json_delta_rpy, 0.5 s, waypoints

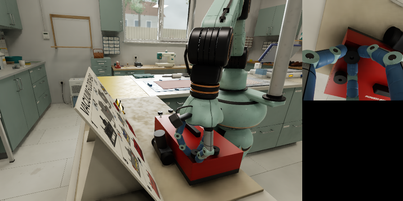R 475 422 101, 0 0 -100, -12 -99 0, 20, tips 0 -18 146, 14 10 146, -16 9 146. Base. Camera 690 706 353, -30 -90 -33, -95 31 2

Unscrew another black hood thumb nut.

{"arm": {"position": {"x": -0.4, "y": 0.1, "z": 0.1}, "rotation": {"roll": -0.1, "pitch": 0.0, "yaw": 63.4}, "grip": 0.03, "thumb": {"thumb_x": 0.0, "thumb_y": 13.0, "thumb_z": -6.0}, "index": {"index_x": -14.0, "index_y": -11.2, "index_z": -9.1}, "middle": {"middle_x": 15.3, "middle_y": -8.2, "middle_z": -8.2}}, "base": {"forward": -0.1, "left": 0.1, "turn_left": 0.0}}
